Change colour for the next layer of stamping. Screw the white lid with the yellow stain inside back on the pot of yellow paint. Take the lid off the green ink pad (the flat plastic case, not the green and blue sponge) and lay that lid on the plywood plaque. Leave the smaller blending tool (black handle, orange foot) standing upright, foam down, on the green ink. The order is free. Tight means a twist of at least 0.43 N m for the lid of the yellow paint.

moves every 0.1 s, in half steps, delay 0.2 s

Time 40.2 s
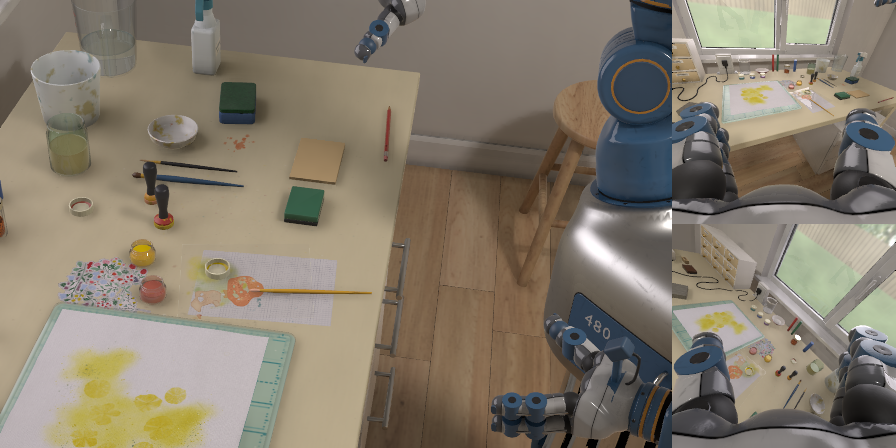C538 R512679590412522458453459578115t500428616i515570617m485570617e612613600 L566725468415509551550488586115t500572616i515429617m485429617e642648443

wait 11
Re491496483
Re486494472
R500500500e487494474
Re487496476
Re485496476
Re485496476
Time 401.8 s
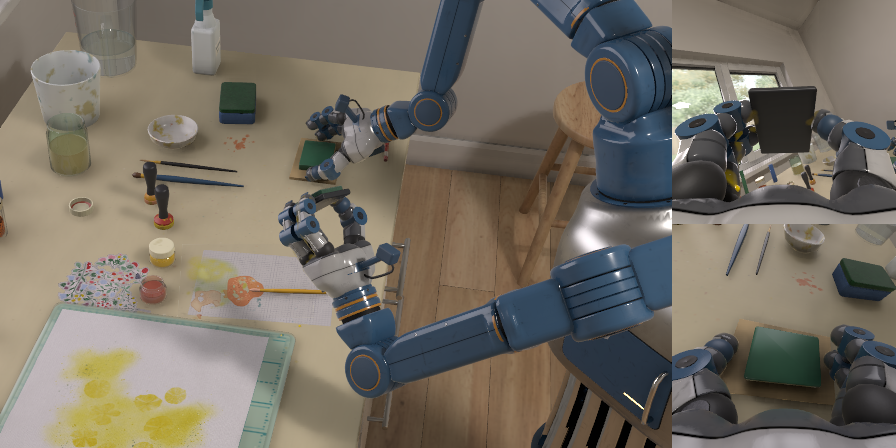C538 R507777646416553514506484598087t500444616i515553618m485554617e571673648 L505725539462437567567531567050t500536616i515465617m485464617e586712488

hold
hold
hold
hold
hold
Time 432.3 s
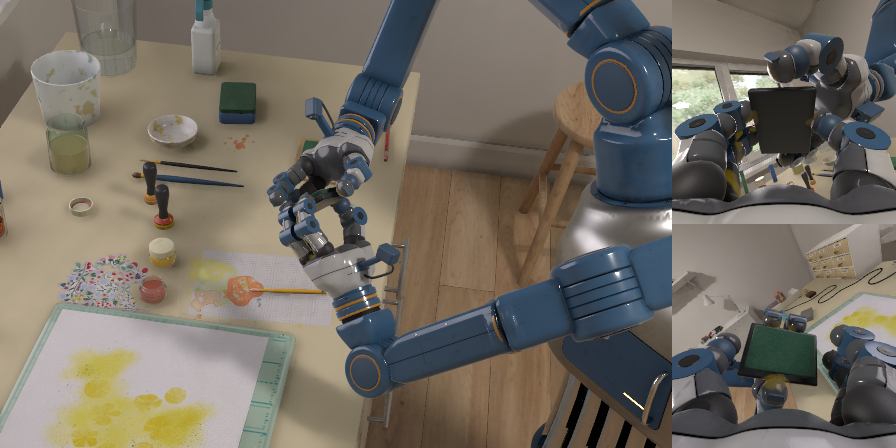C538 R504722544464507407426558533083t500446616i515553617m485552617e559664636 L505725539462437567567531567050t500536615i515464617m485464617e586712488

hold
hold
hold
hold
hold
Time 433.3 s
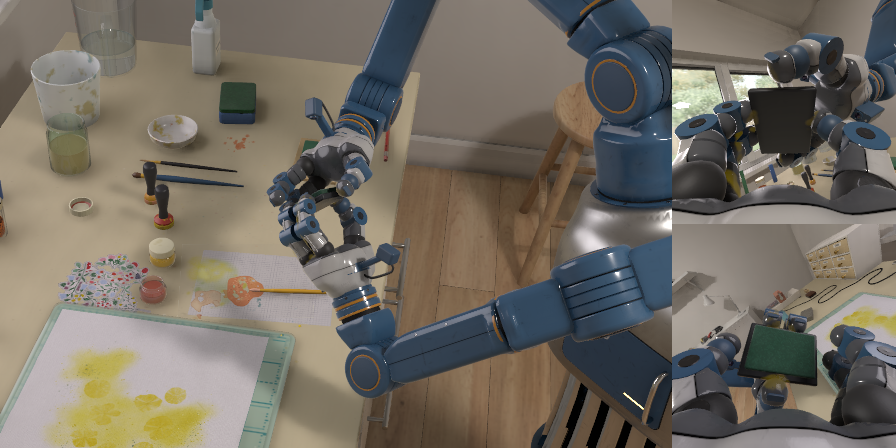C538 R504722544464507407426558533083t500446616i515553617m485552617e559664636 L505725539462437567567531567050t500536615i515464617m485464617e586712488

hold
hold
hold
hold
hold
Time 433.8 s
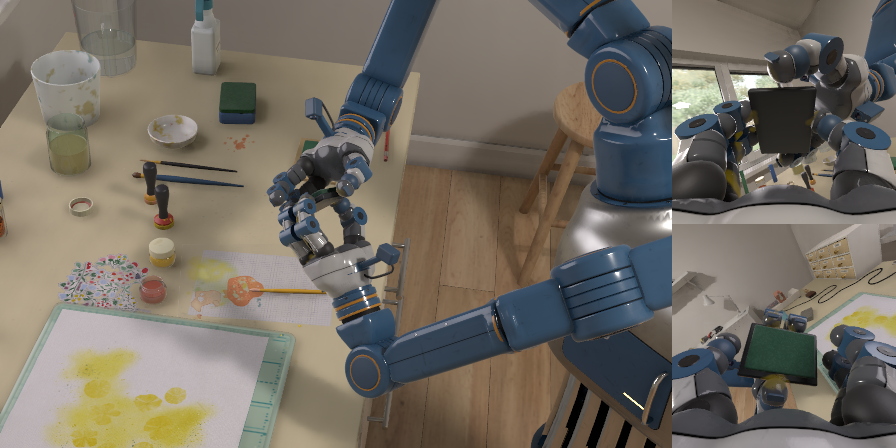C538 R504722544464507407426558533083t500446616i515553617m485552617e559664636 L505725539462437567567531567050t500536615i515464617m485464617e586712488

hold
hold
hold
hold
hold
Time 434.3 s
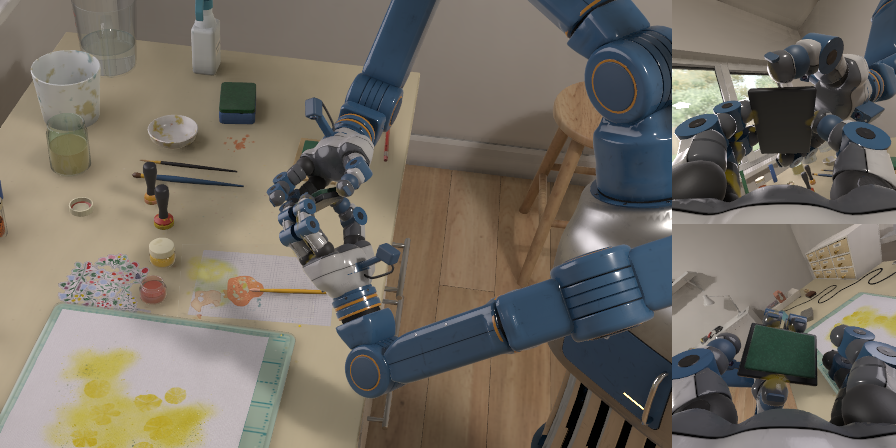C538 R504722544464507407426558533083t500446616i515553617m485552617e559664636 L505725539462437567567531567050t500536615i515464617m485464617e586712488

hold
hold
hold
hold
hold
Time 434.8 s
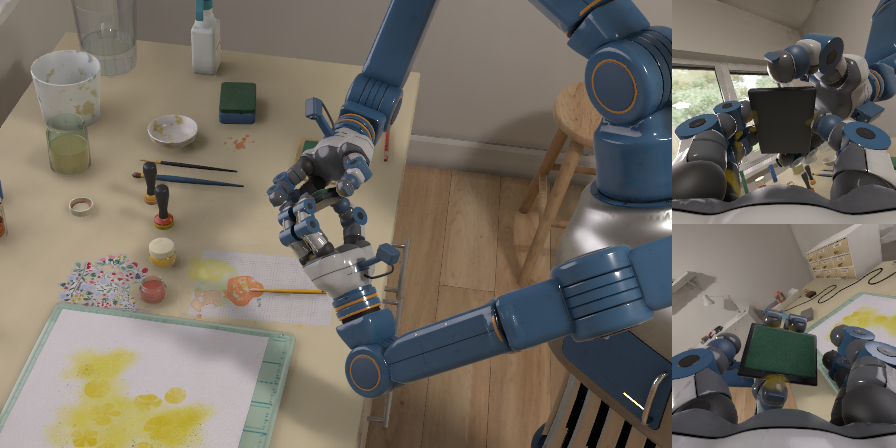C538 R504722544464507407426558533083t500446616i515553617m485552617e559664636 L505725539462437567567531567050t500536615i515464617m485464617e586712488

hold
hold
hold
hold
hold
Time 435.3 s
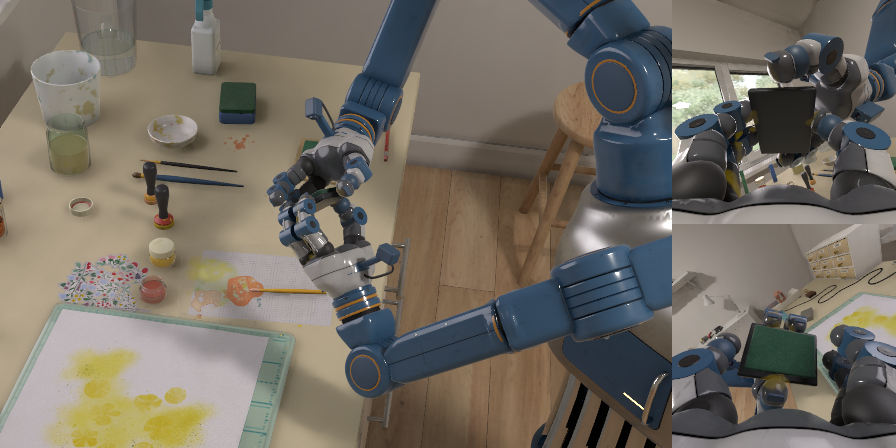C538 R504722544464507407426558533083t500446616i515553617m485552617e559664636 L505725539462437567567531567050t500536615i515464617m485464617e586712488

hold
hold
hold
hold
hold
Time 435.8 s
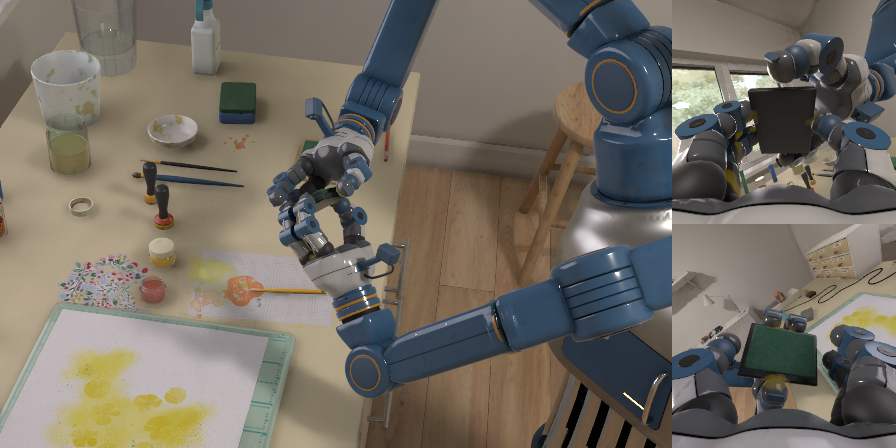C538 R504722544464507407426558533083t500446616i515553617m485552617e559664636 L505725539462437567567531567050t500536615i515464617m485464617e586712488

hold
hold
hold
hold
hold
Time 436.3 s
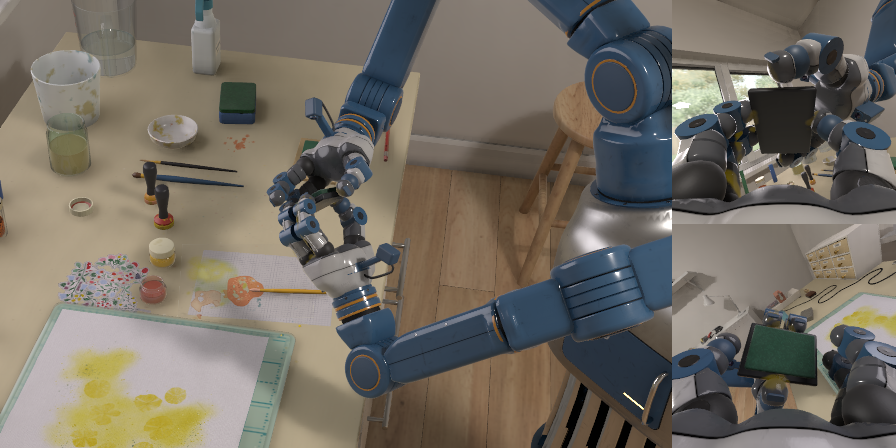C538 R504722544464507407426558533083t500446616i515553617m485552617e559664636 L505725539462437567567531567050t500536615i515464617m485464617e586712488

hold
hold
hold
hold
hold
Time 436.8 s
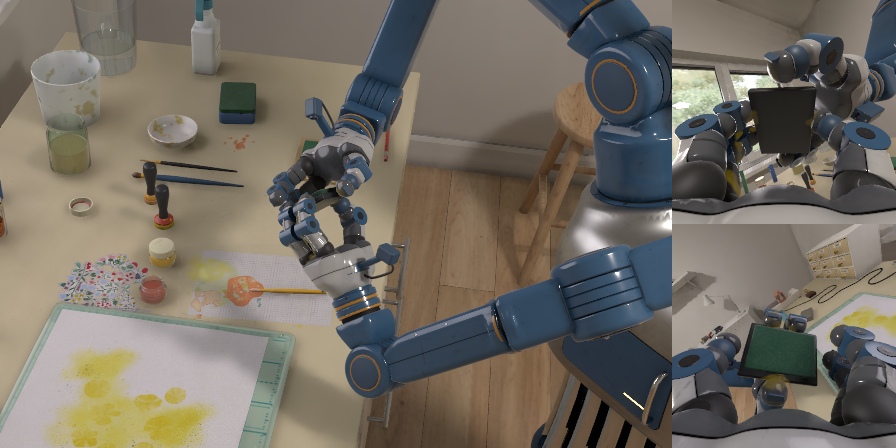C538 R504722544464507407426558533083t500446616i515553617m485552617e559664636 L505725539462437567567531567050t500536615i515464617m485464617e586712488

hold
hold
hold
hold
hold
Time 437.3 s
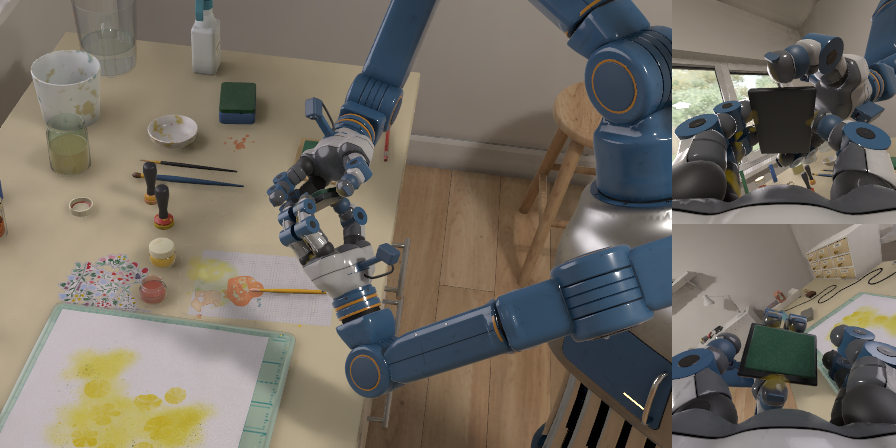C538 R504722544464507407426558533083t500446616i515553617m485552617e559664636 L505725539462437567567531567050t500536615i515464617m485464617e586712488

hold
hold
hold
hold
hold
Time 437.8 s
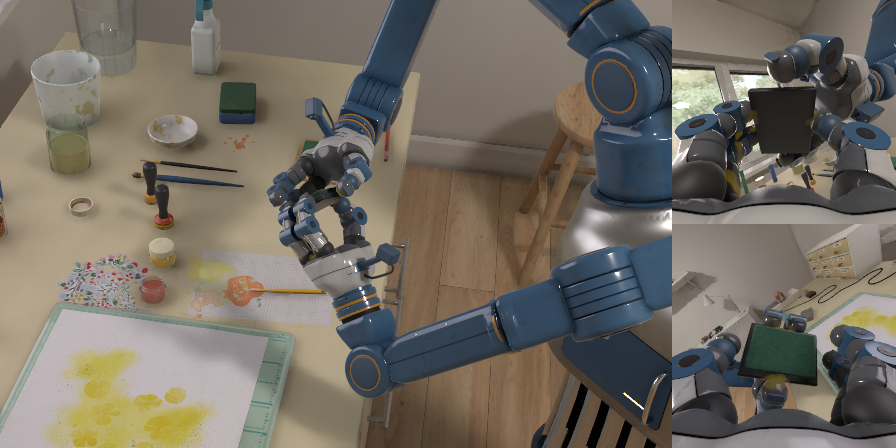C538 R504722544464507407426558533083t500446616i515553617m485552617e559664636 L505725539462437567567531567050t500536615i515464617m485464617e586712488

Li501511497
hold
hold
hold
hold
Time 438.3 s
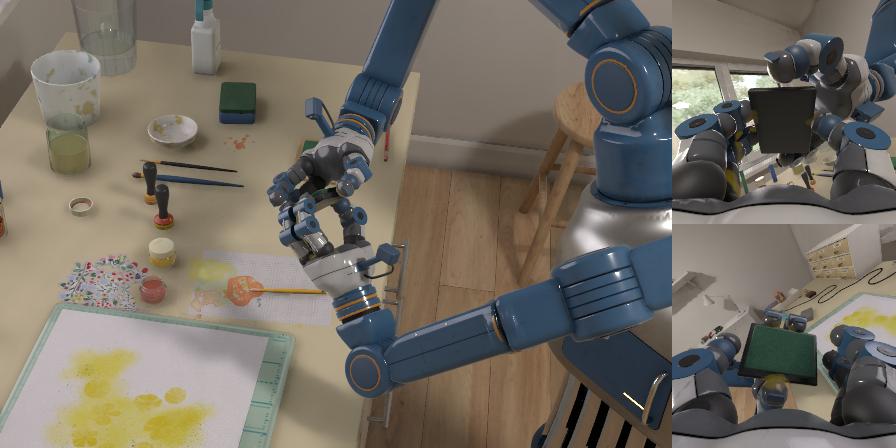C538 R504722544464507407426558533083t500446616i515553617m485552617e559664636 L505725539462437567567531567050t500536615i515464617m485464617e586712488

hold
hold
hold
hold
hold
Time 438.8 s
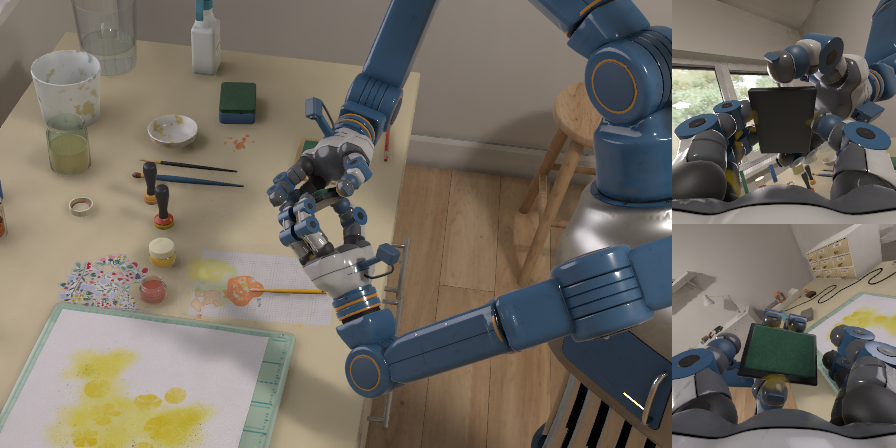C538 R504722544464507407426558533083t500446616i515553617m485552617e559664636 L505725539462437567567531567050t500536615i515464617m485464617e586712488

hold
hold
hold
hold
hold
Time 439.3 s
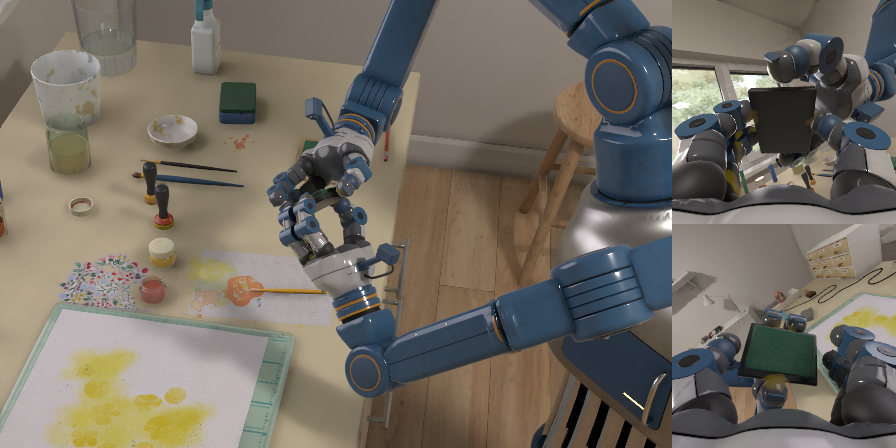C538 R504722544464507407426558533083t500446616i515553617m485552617e559664636 L505725539462437567567531567050t500536615i515464617m485464617e586712488

hold
hold
hold
hold
hold
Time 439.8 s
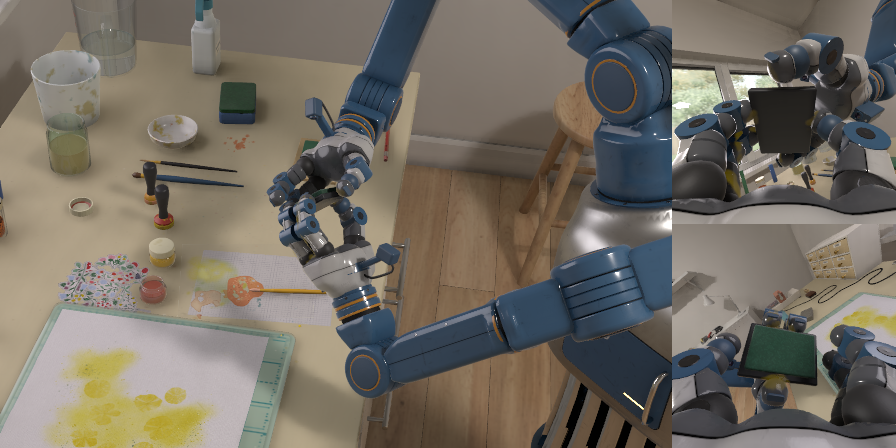C538 R504722544464507407426558533083t500446616i515553617m485552617e559664636 L505725539462437567567531567050t500536615i515464617m485464617e586712488

hold
hold
hold
hold
hold
